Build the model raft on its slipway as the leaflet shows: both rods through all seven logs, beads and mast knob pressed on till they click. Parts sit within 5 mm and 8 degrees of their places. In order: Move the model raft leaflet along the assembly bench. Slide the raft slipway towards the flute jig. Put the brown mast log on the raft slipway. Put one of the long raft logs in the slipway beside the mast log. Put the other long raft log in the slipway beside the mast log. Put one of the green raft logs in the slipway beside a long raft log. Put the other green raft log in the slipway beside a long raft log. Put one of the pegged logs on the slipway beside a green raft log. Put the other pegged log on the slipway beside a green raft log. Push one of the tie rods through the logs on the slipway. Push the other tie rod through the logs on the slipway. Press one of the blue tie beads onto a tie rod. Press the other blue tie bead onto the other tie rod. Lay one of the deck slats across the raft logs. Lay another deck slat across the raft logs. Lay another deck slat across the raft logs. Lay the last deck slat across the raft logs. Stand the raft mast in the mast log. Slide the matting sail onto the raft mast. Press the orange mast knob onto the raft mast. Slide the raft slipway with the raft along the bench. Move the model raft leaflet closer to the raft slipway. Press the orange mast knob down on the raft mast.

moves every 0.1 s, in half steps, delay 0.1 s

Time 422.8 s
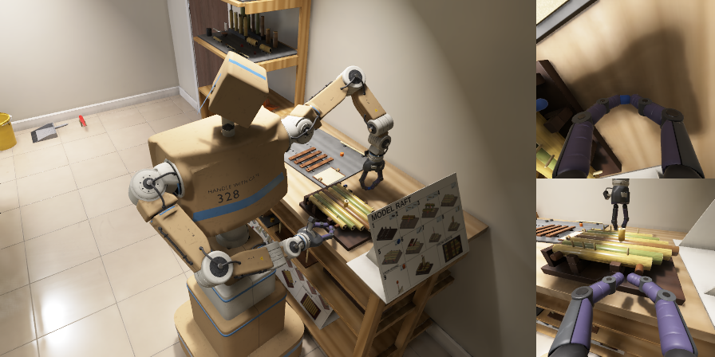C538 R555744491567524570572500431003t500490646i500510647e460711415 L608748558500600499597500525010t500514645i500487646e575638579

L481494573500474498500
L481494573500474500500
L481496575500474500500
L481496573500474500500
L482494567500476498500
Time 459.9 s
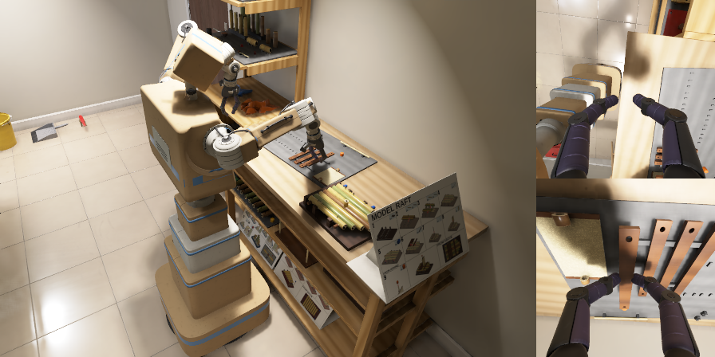C538 R559739602524595520438500579013t500486645i500515646e526651538 L453711655493600504575503566020t500519646i500482646e410623672

R499436496
R498456498
hold
hold
hold
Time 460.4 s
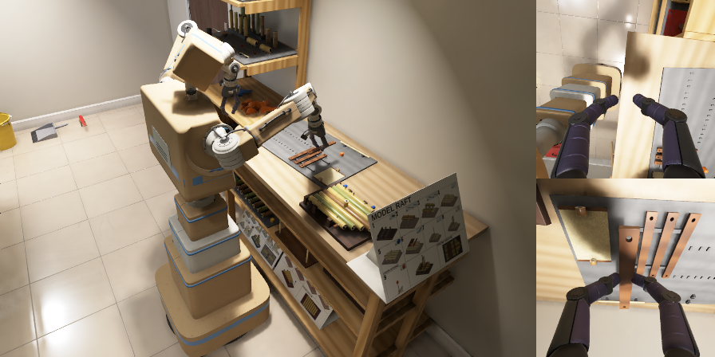C538 R559727602524595519438500579013t500486645i500515646e524645538 L453711655493600504575503566020t500519646i500482646e410623672

R500496476
R501494454
R503494430500502500500e530478438
R504494414
R504492399500504502500
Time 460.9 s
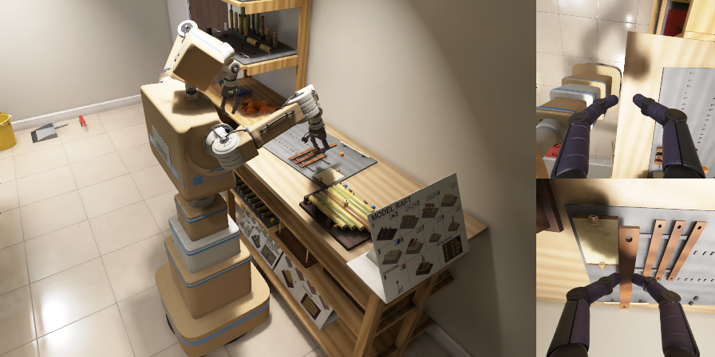C538 R560726591525595519439500579013t500486645i500515646e531641525 L453710655493600504575503566020t500519646i500482646e410623672

R505492395500504502500
R505492391
R506494389498504500500
R505494391e507492406
R505492391498504502500e501494407
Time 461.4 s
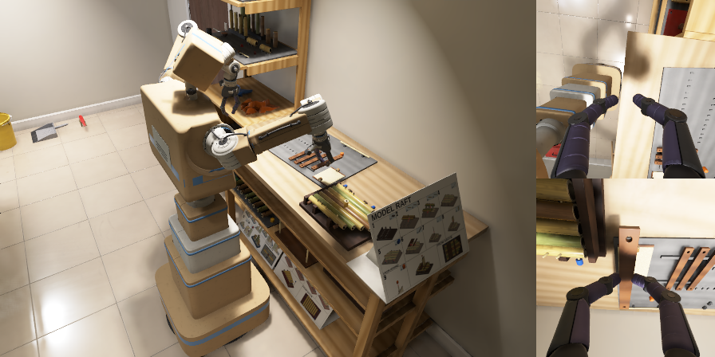C538 R561725563526595519442500581013t500486645i500515646e536638498 L453710654493600504575503566020t500519646i500482646e410623672

R505492391498504502500e496500402
R505494393500504502500e491510407
R503504405e489520415
R502514423498502500500e493532432
R501524456498502500500e501534468
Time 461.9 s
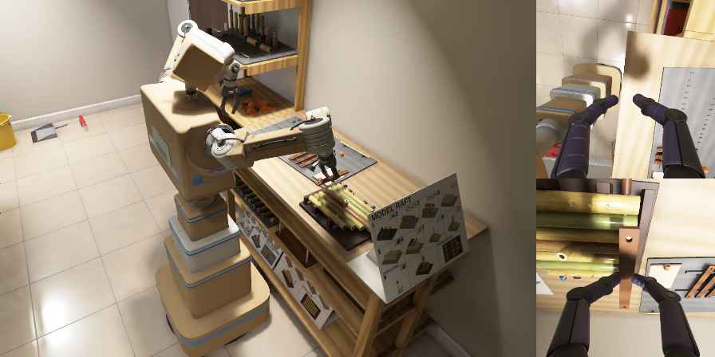C538 R562725538525595518444499583013t500486645i500515646e534640476 L453710654493600504575503566020t500519646i500482646e410623672

R501528484
R498518498
hold
hold
hold
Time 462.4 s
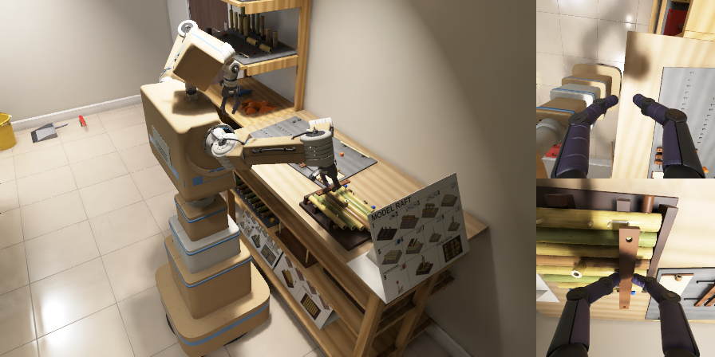C538 R562730533525595517444500583013t500486645i500515646e534645471 L453710654493600504575503566020t500519646i500482646e411623672

R498498500
hold
R498500500
R496504497
R497506495
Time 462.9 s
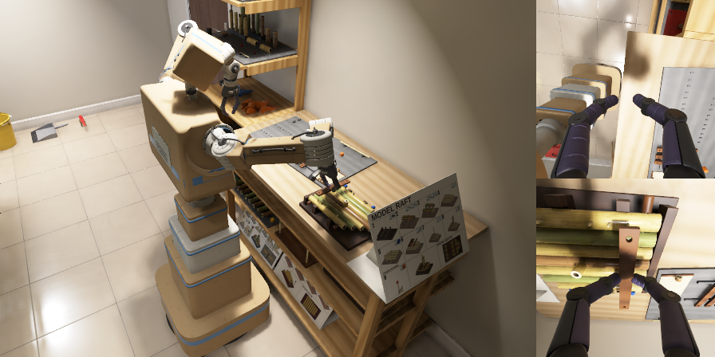C538 R562731533526595517444500583013t500486645i500515646e534646471 L453710654493600504575503566020t500519646i500482646e411623672

R497508495
R497508495502500498500
R497508495
R497506495
R498506498
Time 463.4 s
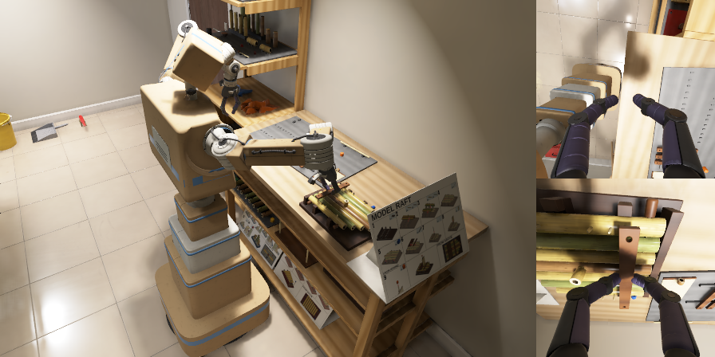C538 R562734531526595518444499583013t500486645i500515646e534648470 L453710654493600504575503566020t500519646i500482646e410623672

R498506500
R498506500
R498506500
R498504500
R496504499
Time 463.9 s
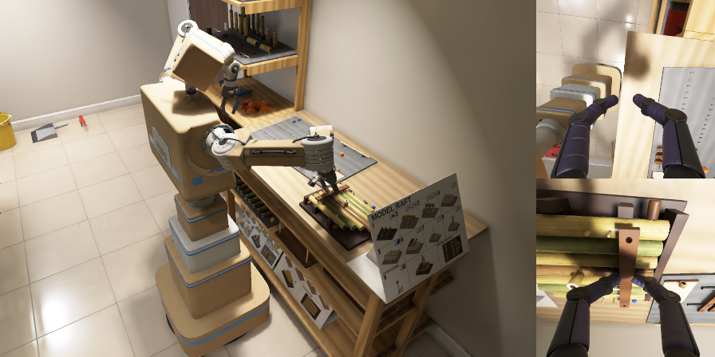C538 R562736531526595518444499583013t500486645i500515646e534649470 L453710654493600504575503566020t500519646i500482646e410623672

R496506499e504512503
R498506500e504516501
R498496500e501498504
hold
hold
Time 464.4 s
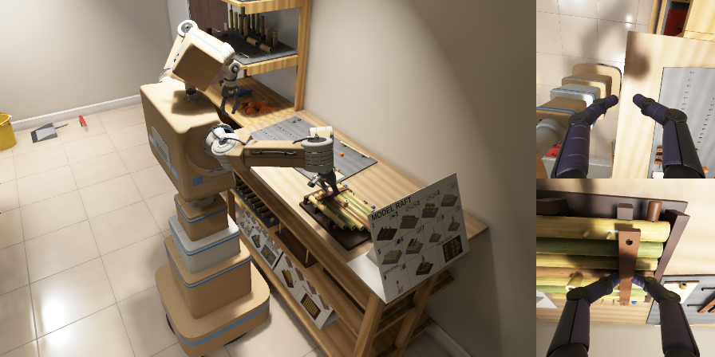C538 R562737531526595518444499583013t500486645i500515646e535650470 L453710654493600504575503566020t500519646i500482646e411623672

hold
hold
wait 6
R498500500
R498502500
R498504500
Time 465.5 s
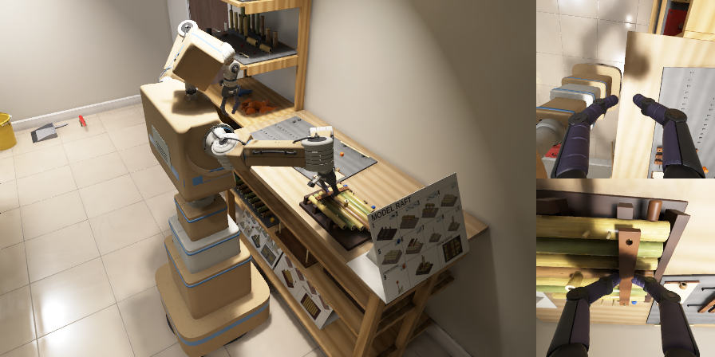C538 R562737531526595518444499583013t500486645i500515646e535650470 L453710654493600504575503566020t500519646i500482646e411623672

R498496500
hold
R498498500
hold
hold
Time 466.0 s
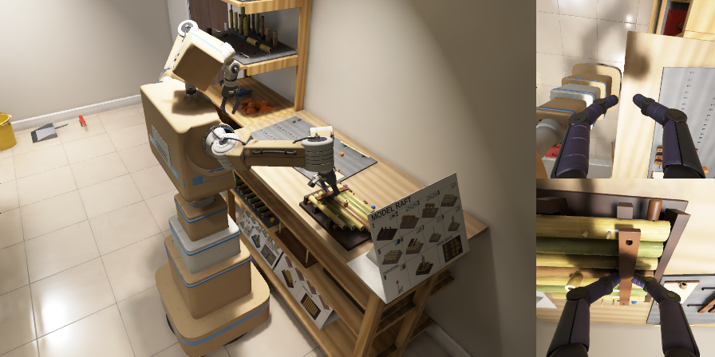C538 R562737531526595518444499583013t500486645i500515646e535650470 L453710654493600504575503566020t500519646i500482646e411623672

hold
hold
hold
R496496501
hold
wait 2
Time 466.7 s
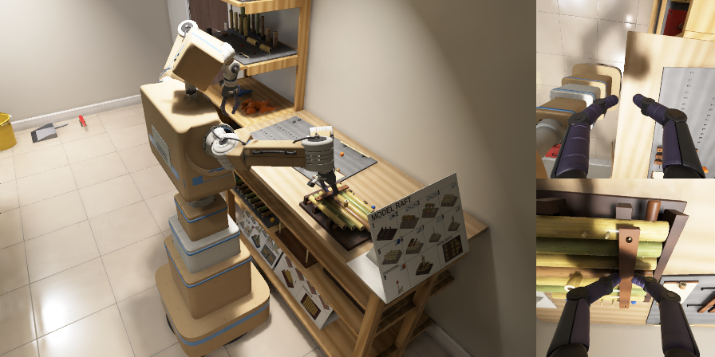C538 R562737532526595518444499583013t500486645i500515646e535650470 L453710654493600504575503566020t500519646i500482646e411623672

hold
R498500500
R498502500
R498504500
R496504499
R496502499
R498502500
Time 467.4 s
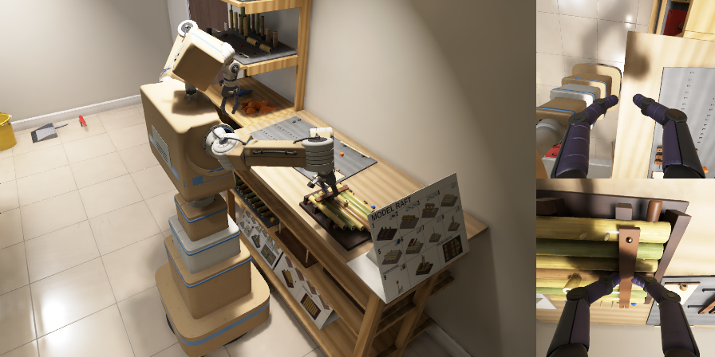C538 R562738532526595518444500583013t500486645i500515646e535650470 L453710654493600504575503566020t500519646i500482646e411623672

Rt500527485
hold
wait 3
R498496502
R495496503
hold
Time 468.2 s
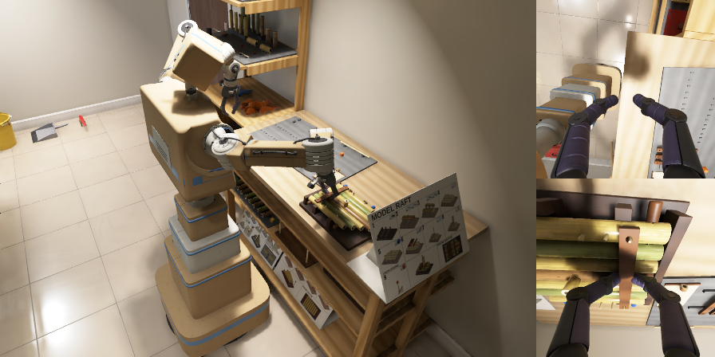C538 R562738532526595518444499583013t500486645i500515646e535650471 L453710654493600504575503566020t500519646i500482646e411623672

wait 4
R498496502
R495496503
hold
R495498503
hold
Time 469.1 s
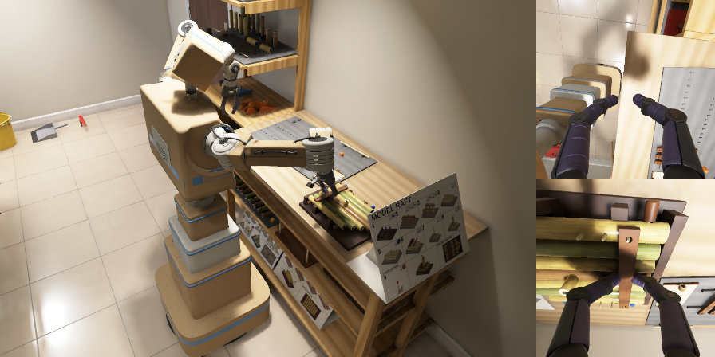C538 R561738533526595518444499583013t500486645i500515646e535650471 L453710654493600504575503566020t500519646i500482646e411623672

hold
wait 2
Rt500515494i500476489
Rt500499500i500499500
Rt500498500i500502500
Rt500497500i500503500
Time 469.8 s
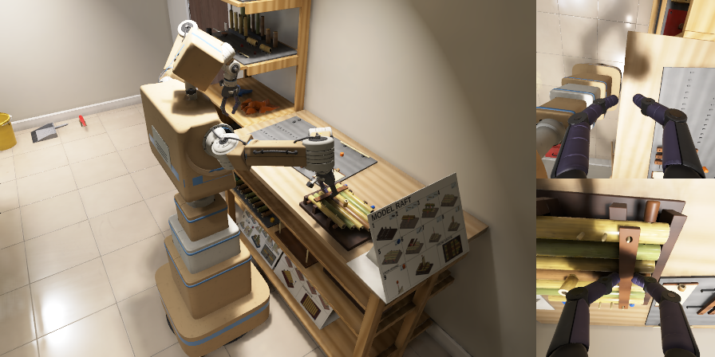C538 R561738533526595518444499583016t500484645i500516646e535650472 L453710654493600504575503566020t500519646i500482646e411623672

hold
Ri500502500
hold
Ri500501500
hold
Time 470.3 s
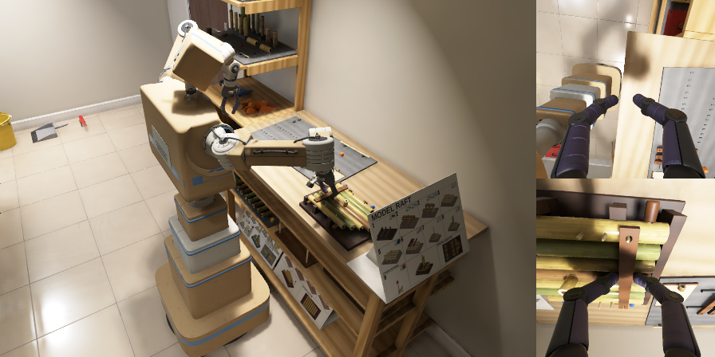C538 R561738533526595518444499583021t500482645i500519646e535650472 L453710654493600504575503566020t500519646i500482646e411623672

hold
R498490500t500499499
R498480500
R498464500t500499500i500501500
R496450499t500498501
R493448519i500502500
R487456555
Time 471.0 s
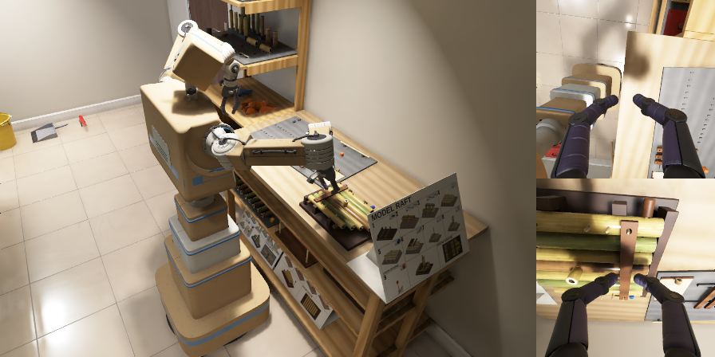C538 R561732533526595518444499583023t500480645i500520646e534647470 L453710654493600504575503566020t500519646i500482646e411623672

R482474586498498500500t500499501e514466591
R477494606
R475506614500498500500
R474512613500498500500
R474512613
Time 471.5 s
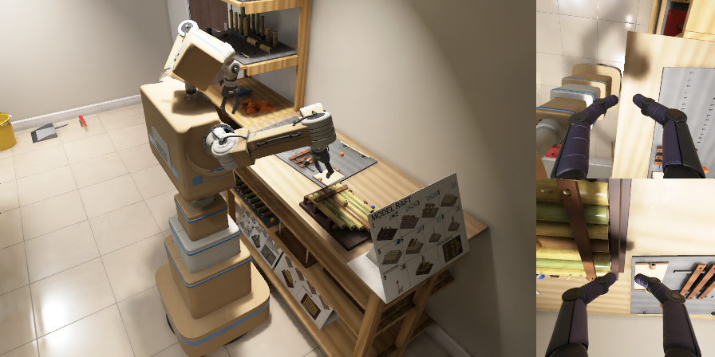C538 R557727556526595517443500582026t500479646i500521646e537641493 L453710654493600504575503566020t500519646i500482646e411623672

R474510611502496498500
R476510614e474512613
R476510614
R476510612500496500500
R478508600
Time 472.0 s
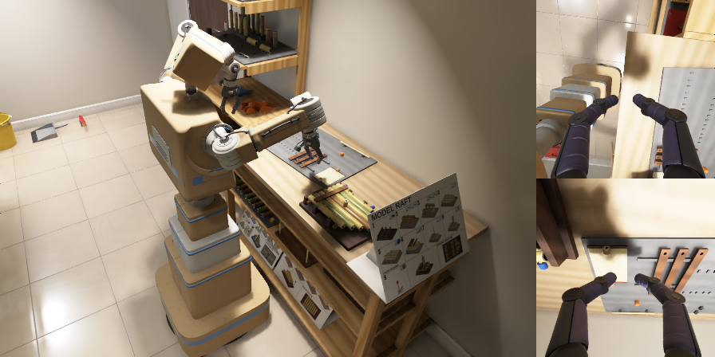C538 R551731587525595518442500581026t500479646i500521646e532644524 L453710654493600504575503566020t500519646i500482646e411623672

R483506582
R486504563502498498500
R492502535
R498498512
hold
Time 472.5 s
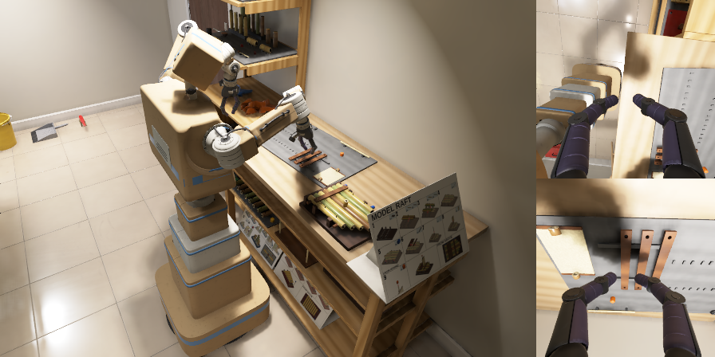C538 R547733608525595518440501580026t500479646i500521646e521650544 L453711655493600504575503566020t500519646i500482646e411623672

hold
hold
hold
hold
R501498494
hold
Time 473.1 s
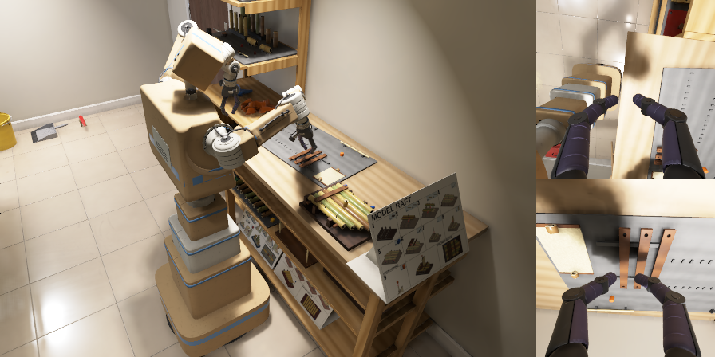C538 R547733608525595518440501580026t500479646i500521646e521650544 L453711655493600504575503566020t500519646i500482646e410623672

R501498494
hold
hold
R499518494t500501500
R499538492t500505499i500494499
